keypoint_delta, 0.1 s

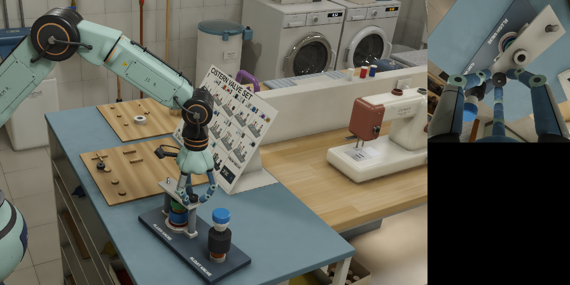R -5 754 1083, 0 100 0, 62 0 78, 32, tips 0 -24 147, 21 12 147, -21 12 147. Base. Camera 902, 3 48 88, 100 -6 0

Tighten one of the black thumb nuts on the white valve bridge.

R500500500523500494479500506t500500500i500500500m500500500 B500500500
